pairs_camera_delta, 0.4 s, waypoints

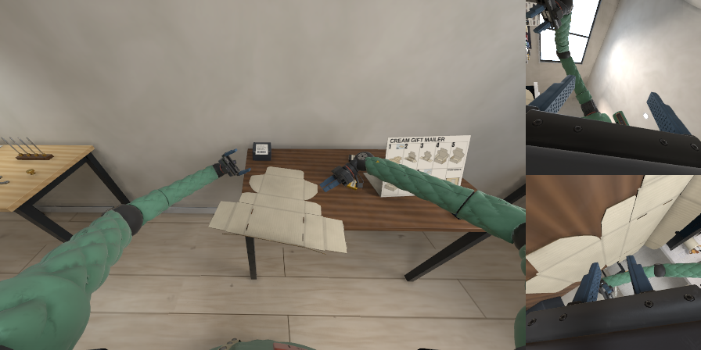R 294 57 840, -79 57 21, -1 34 -94, 40. L -107 -72 881, 77 -23 -60, -52 -76 -37, 110. Base. Head 0 41. Camera 696, 0 -74 -67

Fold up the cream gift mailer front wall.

R: position x=+0 y=+0 z=+0 | L: position x=-20 y=+44 z=+15 rotation rx=+8.8 ry=-3.7 rz=+13.5 | base forward=+0 left=+0 turn_left=+0.0
